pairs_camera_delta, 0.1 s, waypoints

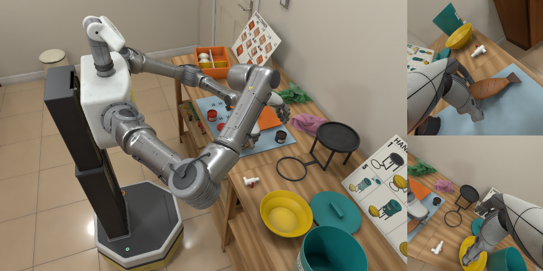R 211 -54 995, -1 69 72, 96 -20 20, 104, tips 9 -10 133, 25 112 135, 7 113 135, -11 113 131. L 209 40 1385, 0 69 72, -32 -68 66, 24, tips 15 -23 122, 17 -78 123, 7 -48 69, -11 -46 61. Base. Camera 1919, 0 -69 -72

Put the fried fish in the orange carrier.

R: position x=+0 y=+0 z=+0 rotation rx=+0.0 ry=+0.1 rz=+0.0 | L: position x=+0 y=+1 z=+0 rotation rx=+0.2 ry=-0.3 rz=-0.3 grip=-15 thumb thumb_x=+0 thumb_y=-8 thumb_z=-2 index index_x=+1 index_y=+8 index_z=-2 middle middle_x=+0 middle_y=-1 middle_z=+0 ring ring_x=+0 ring_y=+0 ring_z=+0
